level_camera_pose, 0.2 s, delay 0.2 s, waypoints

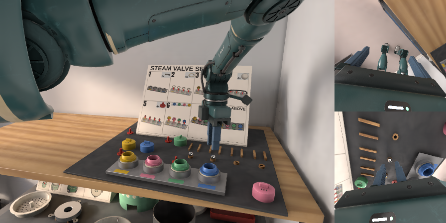R 133 259 593, -1 100 0, 15 0 -99, 26. L -595 85 495, 0 100 0, 96 0 28, 110. Base. Camera 1141, 0 26 97, 100 1 0
R533565398499600500515500401026 L351521374500600500596500528110 B500500500

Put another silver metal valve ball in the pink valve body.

R534566399500600500515500401026
